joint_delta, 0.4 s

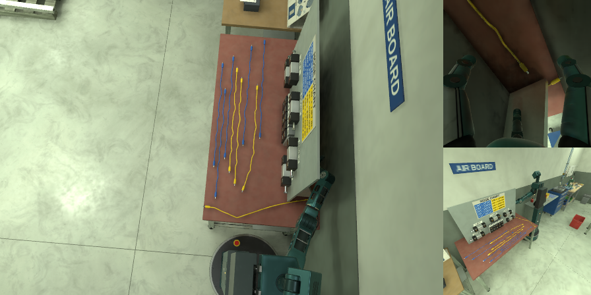R joints -66 54 43 34 -72 123, 270 583 116, 0 4 -100, 50 -87 -3, 148, tips 0 -85 152, 73 42 153, -73 42 153. Torso joints 703. Base. Camera -256 67 2122, 0 30 -95, 100 8 3

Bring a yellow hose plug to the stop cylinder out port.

R500500500500500500477t500515500i488493499m513493499 B500500500
